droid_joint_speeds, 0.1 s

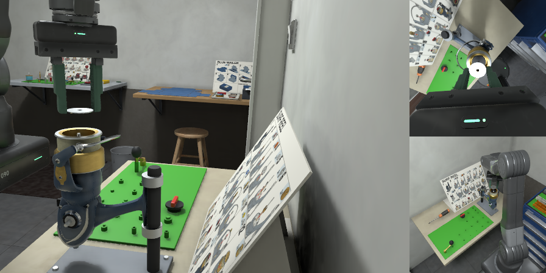R joints 25 30 81 0 69 24, 476 -267 279, 0 1 -100, -76 -65 0, 40. Torso joints 471. Base. Camera 747 -768 373, -13 96 -25, 99 15 5

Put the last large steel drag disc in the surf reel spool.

[0.04, 0.11, 0.05, 0.00, -0.17, -0.04, 0.69, 0.001, 0.000, 0.000, 0.00]
